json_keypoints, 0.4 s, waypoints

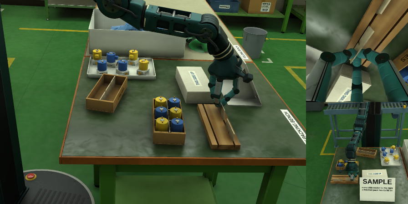R 670 15 49, 0 -1 -100, -98 -21 0, 0, tips 0 -11 152, 6 3 152, -5 3 152. Base. Camera 570 -986 586, -9 87 -49, 99 14 7
{"arm": {"points": [669.9, 16.0, 168.5, 680.1, 17.4, 48.6, 660.5, 13.1, 48.5], "thumb": [0.0, -10.6, 151.9], "index": [6.1, 3.5, 151.7], "middle": [-5.4, 3.1, 152.2]}, "base": [0.0, 0.0, 0.000]}

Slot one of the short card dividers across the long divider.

{"arm": {"points": [667.4, 15.4, 243.6, 680.8, 17.6, 123.7, 654.6, 11.7, 123.6], "thumb": [0.0, 3.9, 144.0], "index": [-12.5, -7.2, 138.4], "middle": [14.3, -8.7, 137.9]}}
